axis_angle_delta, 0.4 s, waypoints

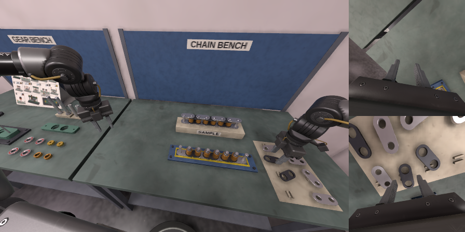R 523 -405 47, 0 0 -100, -100 5 0, 52. L 430 404 171, 0 0 -100, 68 -73 0, 39. Base. Camera 133 17 562, 74 15 -66, 20 -98 0

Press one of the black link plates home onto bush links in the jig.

right position: 0.1 -0.1 -0.4; rotation: 0.16 -0.97 0.18 0.1
base: 0.0 0.0 0.0
